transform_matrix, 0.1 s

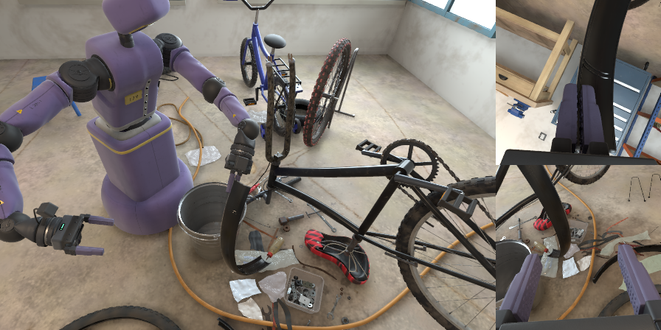R 473 -370 590, 72 64 -26, 67 -75 0, 68. L 605 -67 587, 28 -76 -59, 77 54 -34, 3. Camera 941 -456 1158, -43 59 -68, 79 61 3
right matrix: 0.190 0.666 0.721 0.473 0.174 -0.746 0.643 -0.370 0.966 0.004 -0.258 0.590; gripper: 0.068
left matrix: -0.575 0.768 0.281 0.605 0.357 0.545 -0.759 -0.067 -0.736 -0.336 -0.588 0.587; gripper: 0.003

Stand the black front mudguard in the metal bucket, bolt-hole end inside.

left matrix: -0.573 0.769 0.282 0.606 0.357 0.545 -0.759 -0.062 -0.738 -0.334 -0.587 0.587; gripper: 0.000
